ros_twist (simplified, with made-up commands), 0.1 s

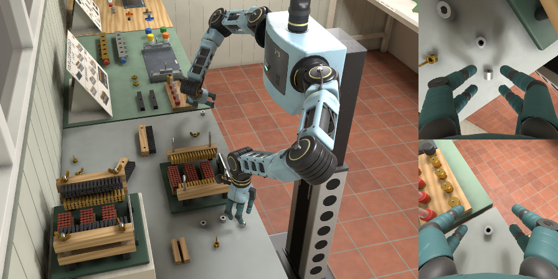R 254 -451 68, -36 -61 -71, -86 50 0, 72, tips 19 -44 131, 19 44 131, -19 44 131, -19 -44 131. L 294 233 55, 0 0 -100, -70 -71 0, 35, tips 19 26 131, 19 -25 131, -19 -26 131, -19 26 131. Base. Camera 632 1227 1115, -19 -78 -59, -97 24 -1

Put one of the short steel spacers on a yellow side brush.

right_twist: {linear: {x: 0.000, y: 0.000, z: 0.000}, angular: {x: 0.00, y: 0.00, z: 0.00}}
right_gripper: {position: 0.072}
right_thumb: {thumb_x: 0.000, thumb_y: 0.000, thumb_z: 0.000}
right_index: {index_x: 0.000, index_y: 0.000, index_z: 0.000}
right_middle: {middle_x: 0.000, middle_y: 0.000, middle_z: 0.000}
right_ring: {ring_x: 0.000, ring_y: 0.000, ring_z: 0.000}
left_twist: {linear: {x: 0.032, y: -0.028, z: -0.040}, angular: {x: 0.00, y: 0.01, z: -0.09}}
left_gripper: {position: 0.035}
left_thumb: {thumb_x: 0.000, thumb_y: 0.000, thumb_z: 0.000}
left_index: {index_x: 0.000, index_y: 0.000, index_z: 0.000}
left_middle: {middle_x: 0.000, middle_y: 0.000, middle_z: 0.000}
left_ring: {ring_x: 0.000, ring_y: 0.000, ring_z: 0.000}
cmd_vel: {linear: {x: 0.000, y: 0.000}, angular: {z: 0.00}}
